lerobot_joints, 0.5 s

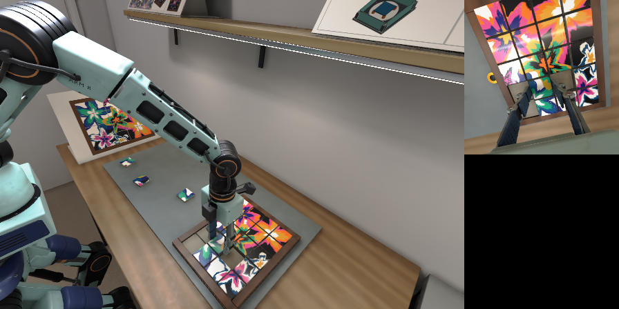R joints 54 44 15 91 -15 47 -33, 424 -378 45, -1 0 -100, 1 -100 0, 54. Torso joints 331. Base. Camera 163 -657 598, 59 58 -56, 72 -69 6
{"j1.pos": 54.3, "j2.pos": 44.3, "j3.pos": 15.3, "j4.pos": 90.8, "j5.pos": -15.4, "j6.pos": 47.2, "j7.pos": -33.2, "grip.pos": 39, "t1.pos": 330.7, "forward.pos": 0.0, "left.pos": 0.0, "turn_left.pos": 0.0}

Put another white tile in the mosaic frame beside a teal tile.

{"j1.pos": 54.3, "j2.pos": 43.4, "j3.pos": 15.5, "j4.pos": 90.6, "j5.pos": -15.0, "j6.pos": 48.3, "j7.pos": -33.2, "grip.pos": 42, "t1.pos": 330.7, "forward.pos": 0.0, "left.pos": -0.2, "turn_left.pos": 0.0}
